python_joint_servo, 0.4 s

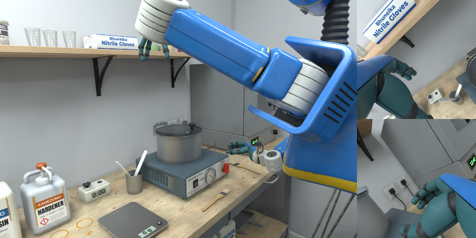R joints 12 58 -70 122 -59 -90 -172, 466 -243 159, 94 30 -14, 31 -94 13, 44, tips 15 17 124, 21 76 125, 4 76 125. L joints 112 57 -68 86 86 -91 54, 604 99 598, 0 0 -100, -100 0 0, 96, tips 15 12 123, 21 -106 124, 4 -106 125. Torso joints 797. Base. Camera -25 757 549, 61 -76 -21, -78 -62 -4
right.servo_j([0.201, 1.005, -1.221, 2.134, -1.024, -1.566, -2.999])
right.gripper.move(0.044)
right.move_thumb(0.015, 0.017, 0.124)
right.move_index(0.021, 0.076, 0.125)
right.move_middle(0.004, 0.076, 0.125)
left.servo_j([1.957, 0.986, -1.181, 1.494, 1.508, -1.594, 0.945])
left.gripper.move(0.096)
left.move_thumb(0.015, 0.012, 0.123)
left.move_index(0.021, -0.106, 0.124)
left.move_middle(0.004, -0.106, 0.125)
torso.move(0.797)
base.move(0.000, 0.000, 0.000)

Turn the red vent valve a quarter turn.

right.servo_j([0.116, 0.727, -1.232, 1.932, -1.151, -1.793, -2.936])
right.gripper.move(0.043)
right.move_thumb(0.015, 0.018, 0.124)
